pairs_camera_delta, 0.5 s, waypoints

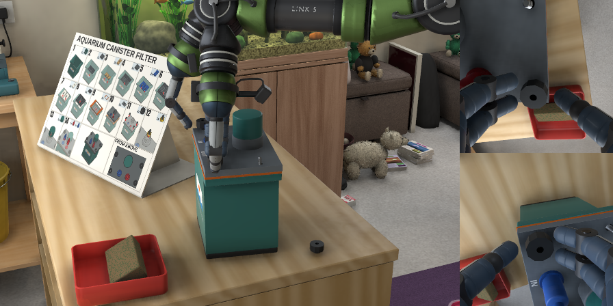R -55 -65 1297, 13 93 35, 99 -16 5, 33, tips 0 -26 145, 12 25 147, -12 25 146. L -23 4 1137, -3 86 51, -1 51 -86, 33, tips 0 25 145, 12 -25 146, -12 -25 146. Base. Camera 672, -2 -92 -40

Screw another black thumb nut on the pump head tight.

R: position x=+0 y=+0 z=+0 rotation rx=+0.0 ry=+0.9 rz=+0.6 grip=-11 thumb thumb_x=+0 thumb_y=+5 thumb_z=+0 index index_x=+0 index_y=-6 index_z=+0 middle middle_x=+0 middle_y=-6 middle_z=+0 | L: position x=+0 y=+0 z=+0 rotation rx=+0.1 ry=+0.9 rz=+0.2 grip=-16 thumb thumb_x=+0 thumb_y=-7 thumb_z=+0 index index_x=+0 index_y=+9 index_z=+0 middle middle_x=+0 middle_y=+5 middle_z=+0 | base forward=+0 left=+0 turn_left=+0.0
